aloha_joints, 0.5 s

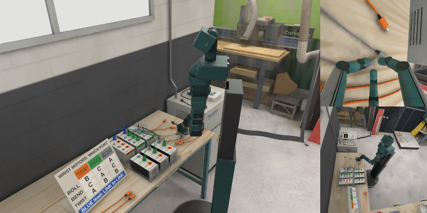R joints 76 5 78 36 -71 41, 239 -404 39, 14 -59 -80, -76 -58 30, 26, tips 0 -21 152, 18 11 153, -18 11 153. Torso joints 836. Base. Camera -25 1326 1252, 22 -85 -48, -97 -24 -2
[1.334, 0.083, 1.353, 0.627, -1.245, 0.712, 0.18, 0.000, -0.021, 0.152, 0.018, 0.011, 0.153, -0.018, 0.011, 0.153, 0.836, 0.000, 0.000, 0.000]

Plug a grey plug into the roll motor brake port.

[1.264, -0.039, 1.400, 0.673, -0.882, 0.739, 0.18, 0.000, -0.022, 0.152, 0.018, 0.011, 0.153, -0.019, 0.011, 0.153, 0.836, 0.000, 0.000, 0.000]
